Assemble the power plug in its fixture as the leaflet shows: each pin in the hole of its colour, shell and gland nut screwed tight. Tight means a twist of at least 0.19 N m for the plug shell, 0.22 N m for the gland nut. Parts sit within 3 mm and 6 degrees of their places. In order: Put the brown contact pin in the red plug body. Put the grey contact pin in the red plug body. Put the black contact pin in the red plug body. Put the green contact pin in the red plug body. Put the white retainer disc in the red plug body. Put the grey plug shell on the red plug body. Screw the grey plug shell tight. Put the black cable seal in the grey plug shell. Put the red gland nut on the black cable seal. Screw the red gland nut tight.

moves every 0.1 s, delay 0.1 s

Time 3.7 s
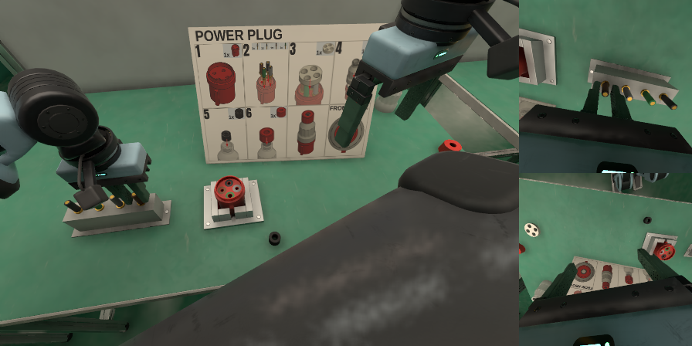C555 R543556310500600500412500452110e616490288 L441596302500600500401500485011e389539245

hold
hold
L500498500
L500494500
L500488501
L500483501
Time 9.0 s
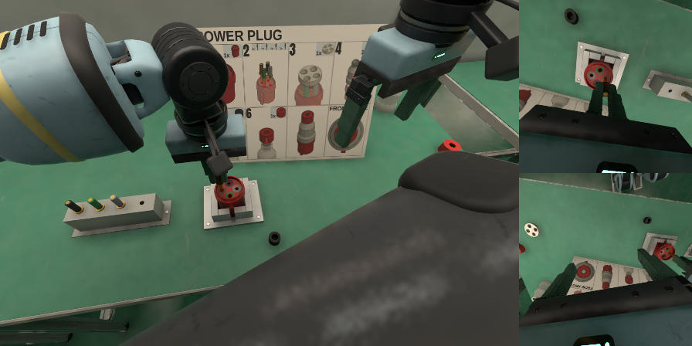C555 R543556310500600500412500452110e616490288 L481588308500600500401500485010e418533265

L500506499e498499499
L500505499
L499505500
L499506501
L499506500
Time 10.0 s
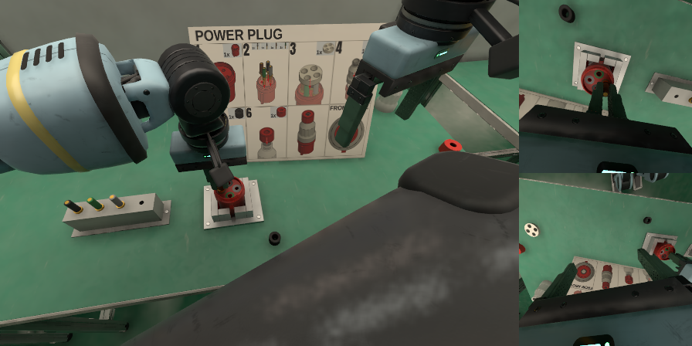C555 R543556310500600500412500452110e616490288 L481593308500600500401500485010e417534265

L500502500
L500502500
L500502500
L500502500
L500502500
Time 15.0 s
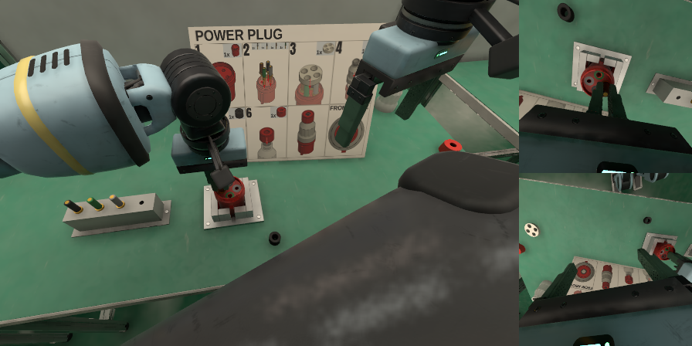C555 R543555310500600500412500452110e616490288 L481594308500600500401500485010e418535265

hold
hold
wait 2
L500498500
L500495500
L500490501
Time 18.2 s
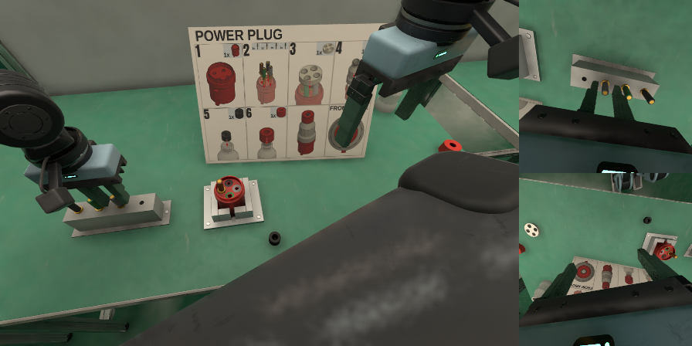C555 R543556310500600500412500452110e616490288 L431596300500600500401500485026e385539239

L500500500500500500474
hold
hold
hold
hold
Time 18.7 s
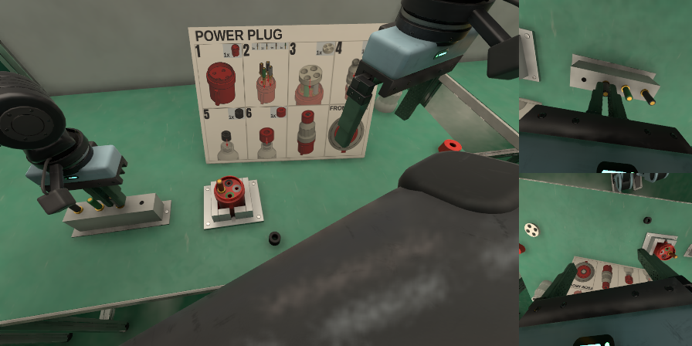C555 R543556310500600500412500452110e616490288 L431596300500600500401500485010e385539239

hold
L500497500
L500494500
L500489500e499491498
L500485500
L500479501
L501474501
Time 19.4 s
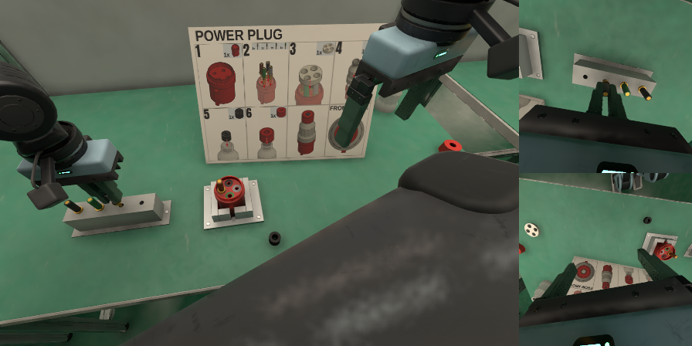C555 R543556310500600500412500452110e616490288 L431591300500600500401500485010e385534239

L503468501
L506465501
L514468502
L524474503e514483513
L532483505e517485516
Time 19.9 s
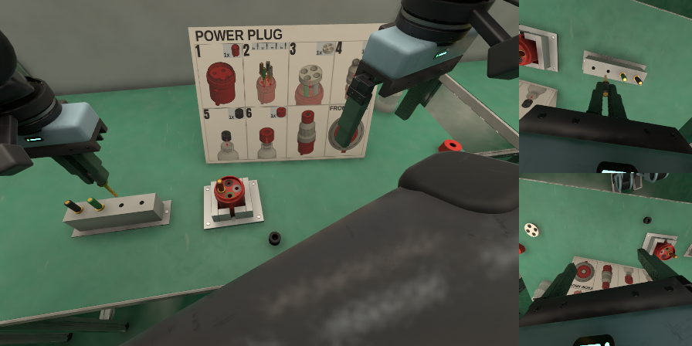C555 R543556310500600500412500452110e616490288 L435574301500600500401500485010e389526242

L536491506
L538497506
L539498506
L539499505
L538500504
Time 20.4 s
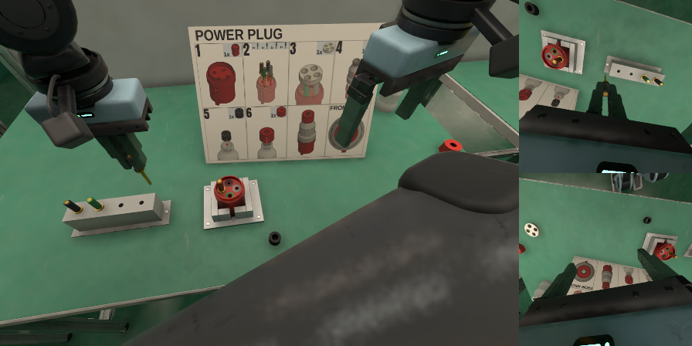C555 R543555310500600500412500452110e616490288 L455570304500600500401500485010e401523253

L538501505
L538502506e527497517
L538502506e528496516
L538501505e529496514
L539503504
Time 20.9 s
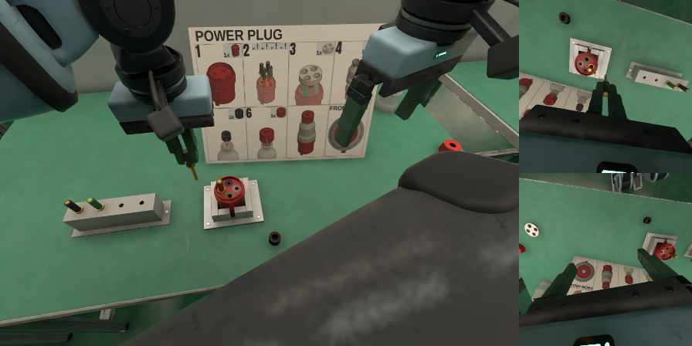C555 R543556310500600500412500452110e616490288 L476571307500600499401500485010e416522262

L536505503
L526513502
L514521501
L505522501
L501518501
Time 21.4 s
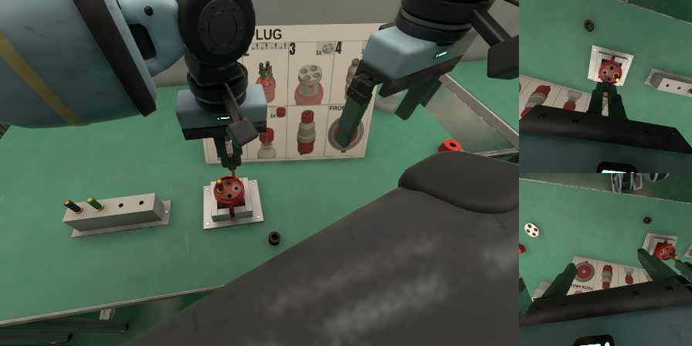C555 R543556310500600500412500452110e616490288 L490578308500600500401500485010e425526267

L500511501
L500506501
hold
hold
hold
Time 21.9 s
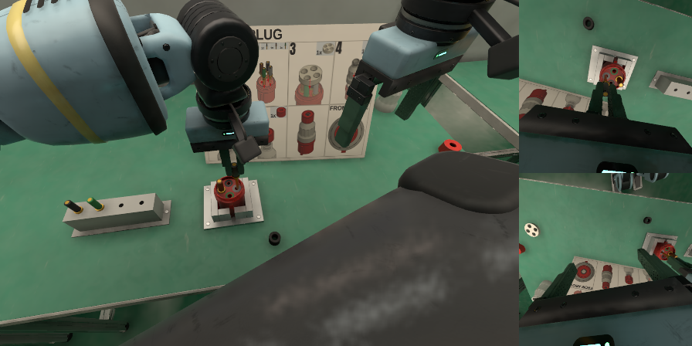C555 R543556310500600500412500452110e616490288 L490582309500600500401500485010e425528267

L499501500
hold
L500502500
L500502500
hold
hold
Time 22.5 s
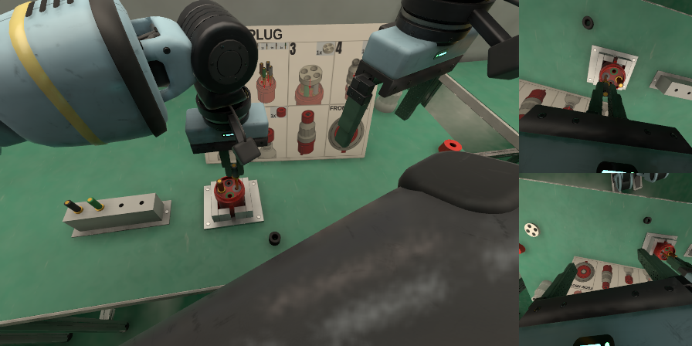C555 R543556310500600500412500452110e616490288 L489583309500600500401500485010e425528267

hold
L500501500
hold
L499502500
hold
L500502500
hold
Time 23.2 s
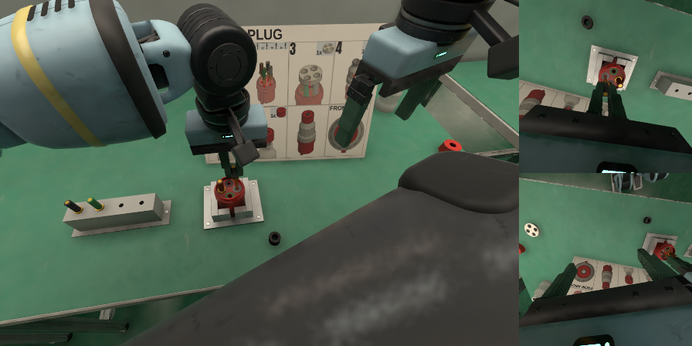C555 R543556310500600500412500452110e616490288 L489583309500600500401500485010e425529267

L500502501
L499502501
L499503500
L499504500
L500505500
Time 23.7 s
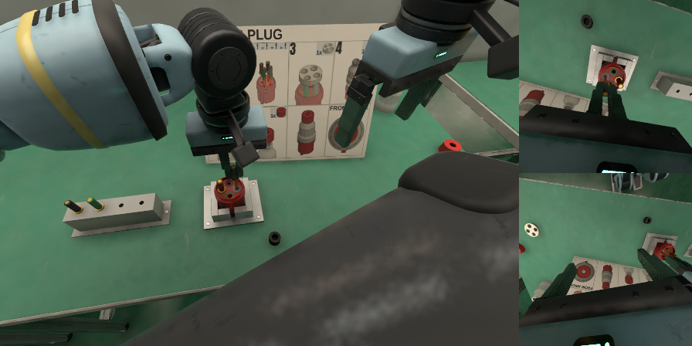C555 R543556310500600500412500452110e616490288 L489585309500600500401500485010e424529267

L500505500
L501505500
L501505499e500500500
L500506499e500499500
L500506500
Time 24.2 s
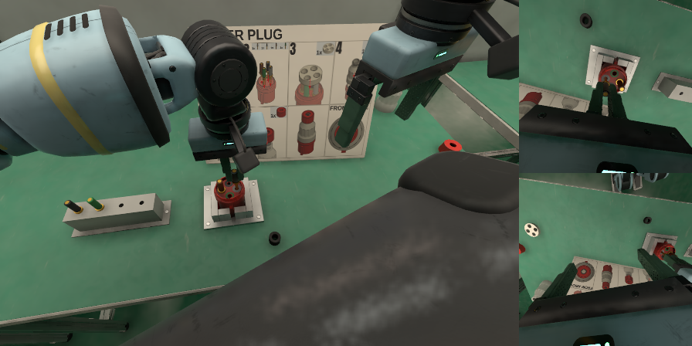C555 R543556310500600500412500452110e616490288 L489587309500600500401500485010e425530267

L500506501
L500506500
L500505500
L500505500
L500505500
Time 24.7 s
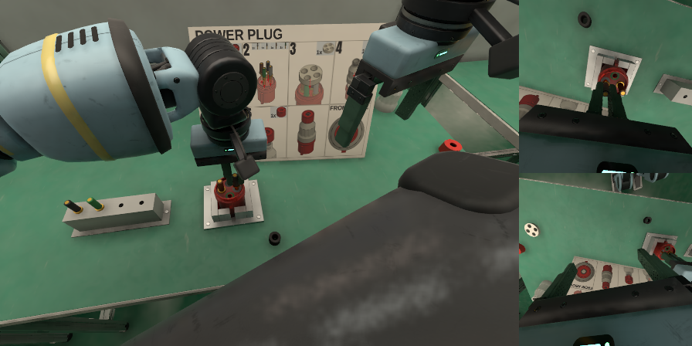C555 R543556310500600500412500452110e616490288 L489591309500600500401500485010e425532268

L500505500
L500505500
L500504500
L500504500
L500504500
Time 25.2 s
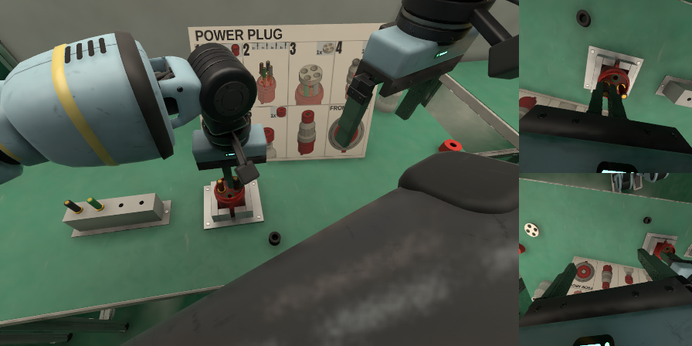C555 R543556310500600500412500452110e616490288 L489593309500600500401500485010e424533268

L500504500
L499504500
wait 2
L500502500
L500501500
L500499500
hold
L500498500
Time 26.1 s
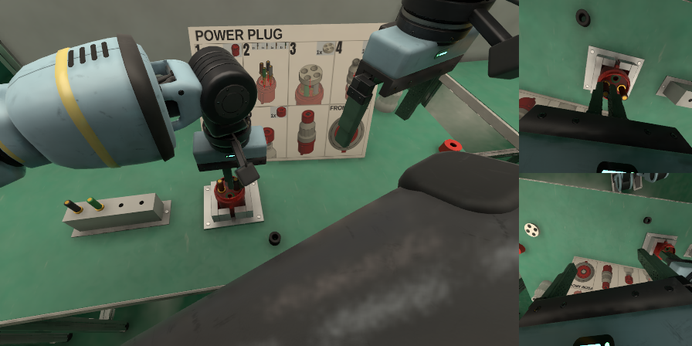C555 R543556310500600500412500452110e616490288 L489594309500600500401500485010e424533268

hold
hold
hold
L500501500
L500502500
L500502500
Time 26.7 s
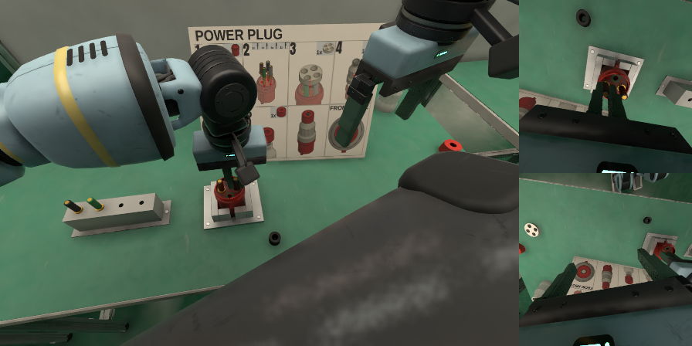C555 R543555310500600500412500452110e616490288 L489594309500600500401500485010e424533268

hold
hold
L500501500500500500514
L500501500500500500511
hold
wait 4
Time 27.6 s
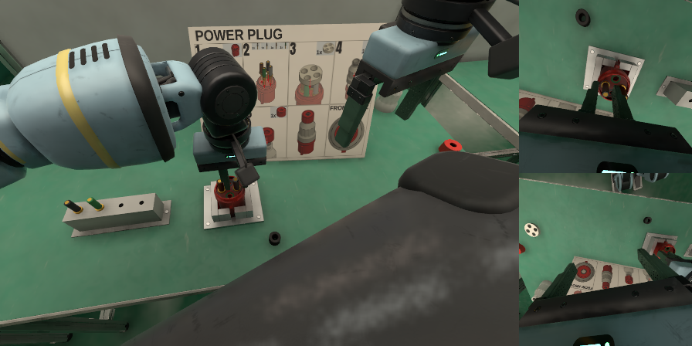C555 R543556310500600500412500452110e616490288 L489594309500600500401500485021e424534268

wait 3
L500498501
L500495501
L500491500
L500489500
L499485500
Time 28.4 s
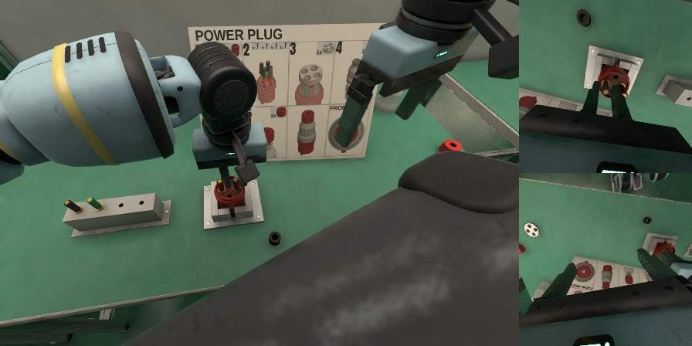C555 R543556310500600500412500452110e616490288 L489591309500600500401500485021e424532268

L498481500
L494479499
L489479498e490487494
L479485497e484489492
L470492496e476496489
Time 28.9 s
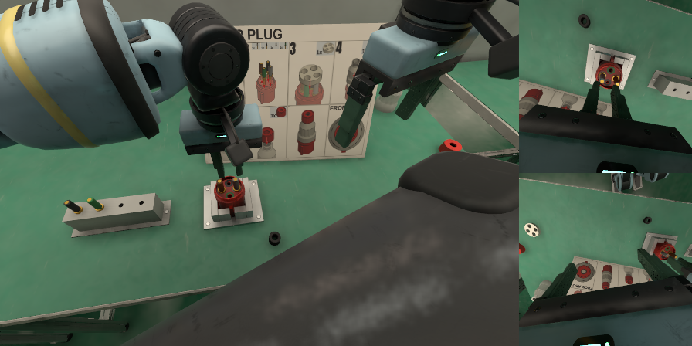C555 R543555310500600500412500452110e616490288 L486581309500600500401500485021e420526265

L467499495e471500486
L466501495e473500486
L466501495
L466499495
L466500494
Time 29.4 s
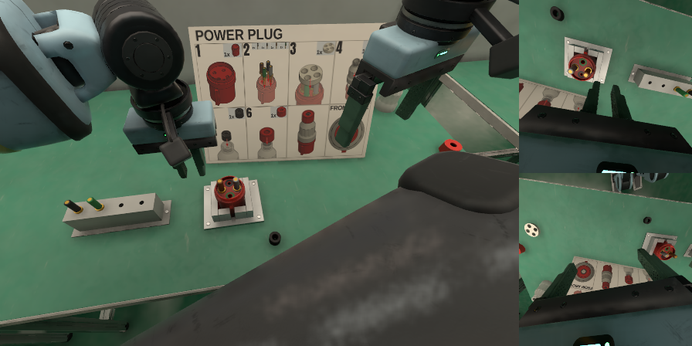C555 R543555310500600500412500452110e616490288 L468580306500600500401500485021e406527257

L465501495
L465502496
L465501495
L465500495e480499481
L465499495e481497480
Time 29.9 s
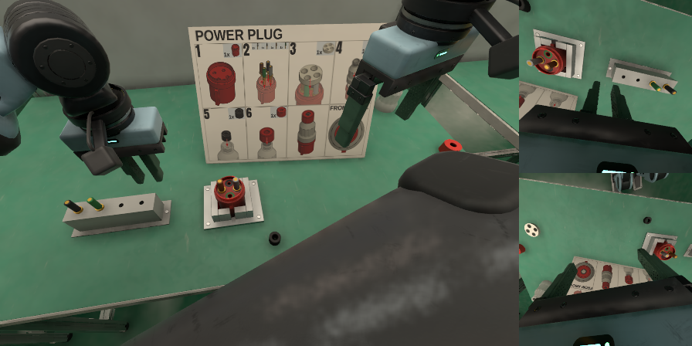C555 R543556310500600500412500452110e617490288 L449581303500600500401500485021e393528247

L465499495
L466499495
L465500495
L465500495
L464500495
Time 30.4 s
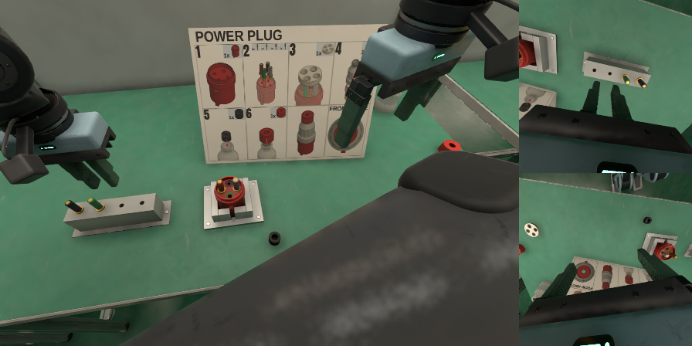C555 R543556310500600500412500452110e616490288 L430581301500600500401500485021e384530237

L464500496
L467504497
L471510497e491504486
L480518498e493506489
L490522498e496510495
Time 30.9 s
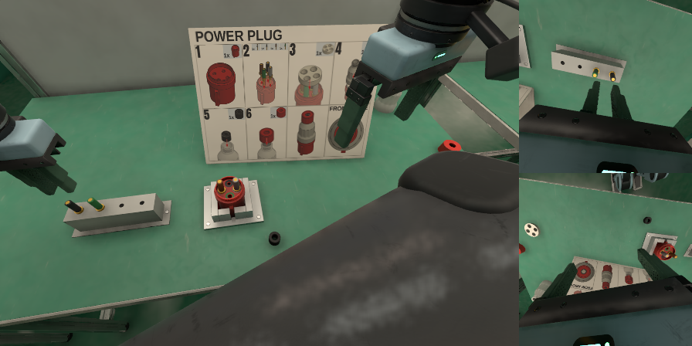C555 R543556310500600500412500452110e617490288 L412583298500600500401500485021e379532229

L496523500e498510498
L499522500e499510500
L500517500e499507499
L500513499
L500508500
